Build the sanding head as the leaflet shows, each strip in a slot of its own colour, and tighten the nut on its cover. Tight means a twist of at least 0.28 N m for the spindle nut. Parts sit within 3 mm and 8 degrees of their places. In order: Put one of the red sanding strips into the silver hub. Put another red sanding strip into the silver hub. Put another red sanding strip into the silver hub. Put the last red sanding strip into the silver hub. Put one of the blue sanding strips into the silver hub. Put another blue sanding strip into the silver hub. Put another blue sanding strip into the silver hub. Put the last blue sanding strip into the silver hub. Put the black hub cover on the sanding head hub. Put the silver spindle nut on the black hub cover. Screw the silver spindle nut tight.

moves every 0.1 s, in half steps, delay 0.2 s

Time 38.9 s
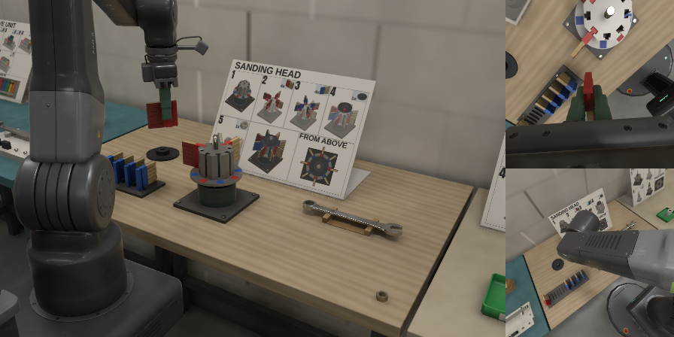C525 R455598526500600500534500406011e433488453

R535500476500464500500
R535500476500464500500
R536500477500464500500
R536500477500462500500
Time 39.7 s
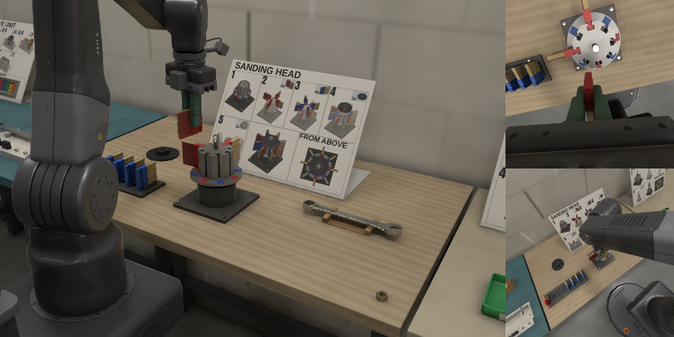C525 R470599517500600500577500436011e437487449

R512546494500488500500
R502540497
R500522497
hold
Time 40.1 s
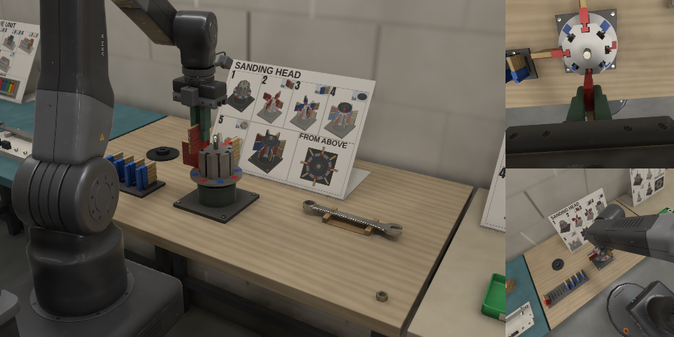C525 R474607515500600500585500447011e439488453

hold
hold
R498500499
R500502497
R501504498
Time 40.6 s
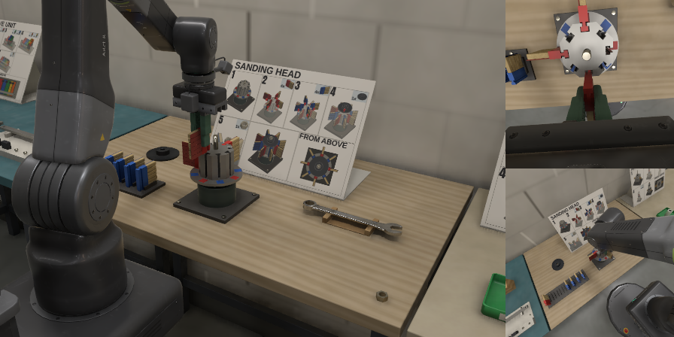C525 R474609515500600500585500447011e440488455

R500504500
R498504499
R500506497
R500506497
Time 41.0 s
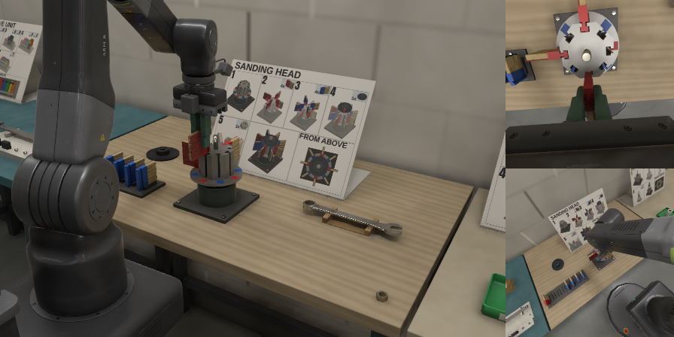C525 R474610515500600500585500447011e440489455

R500508497
R498508499
R500510500
R501510498
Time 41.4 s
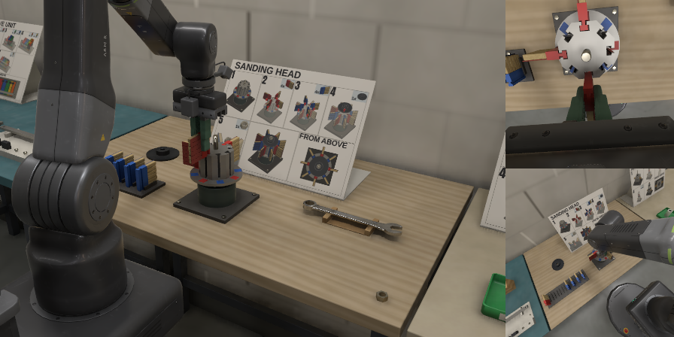C525 R474612514500600500585500447011e440489456

R501510498
R500510500
R500510500
R500510500
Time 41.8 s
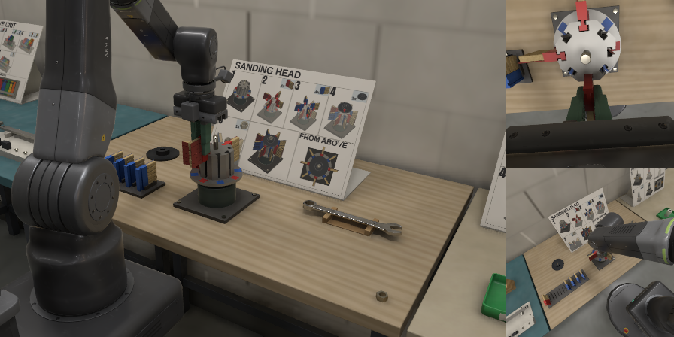C525 R474615514500600500585500447011e441490459

R500510500
R500512500
R501512498
R501510498
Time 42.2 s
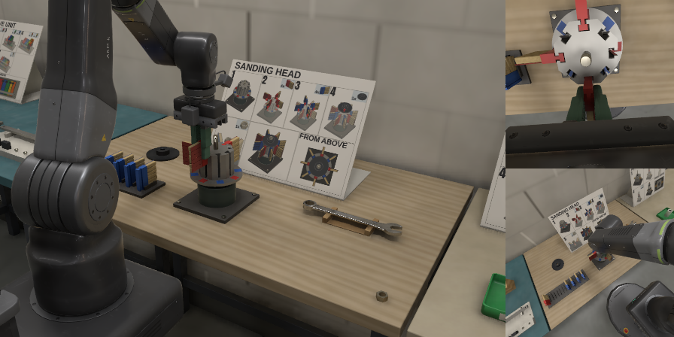C525 R474617515500600500585500447011e441490460

R500508500
R500510500
R500512500
R500510500
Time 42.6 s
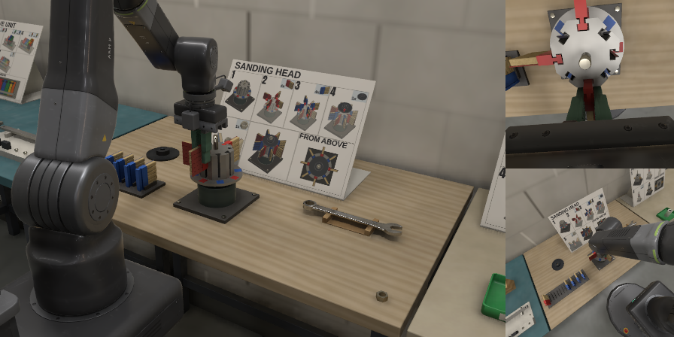C525 R474620514500600500585500447011e442491462

R500510500
R500510500
R500510500
R500510500
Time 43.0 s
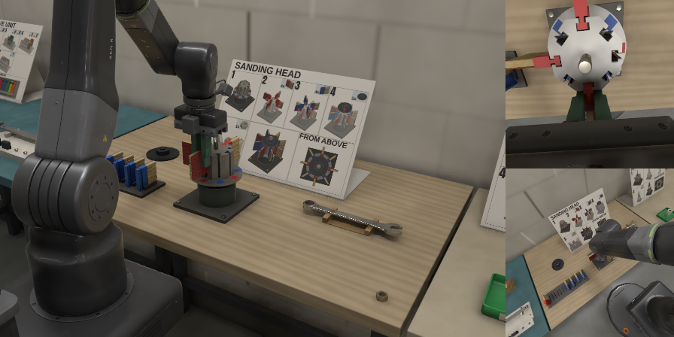C525 R474622515500600500585500447011e443492464

R501510498
R501510498
R500508500
R500506500
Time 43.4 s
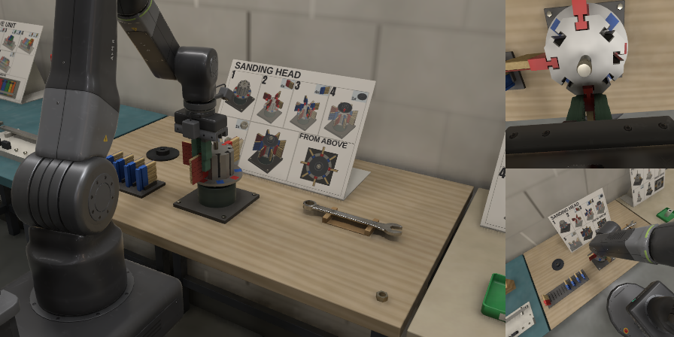C525 R474624514500600500585500447011e443493466

R500504500
R500504500
R500504500
R500504500
